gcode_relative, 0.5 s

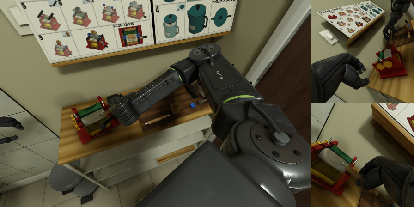R 508 -129 138, 30 -1 -95, 95 -11 30, 11, tips 13 28 105, 17 51 105, 3 51 105, -11 51 102, -24 47 92. L 568 183 199, 23 -39 -89, -45 77 -45, 20, tips 12 -23 104, 18 -56 105, 3 -55 105, -10 -56 102, -23 -58 92. Base. Head -38 50. Camera 115 -48 604, 51 -40 -76, -62 -79 0

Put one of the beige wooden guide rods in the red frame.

T1 G91 G1 X21.5 Y72.1 Z-4.4 A-1.6 B-6.3 C3.0 S0.1
T2 G91 G1 X0.1 Y1.2 Z-0.3 A0.0 B0.0 C0.0 S20.1
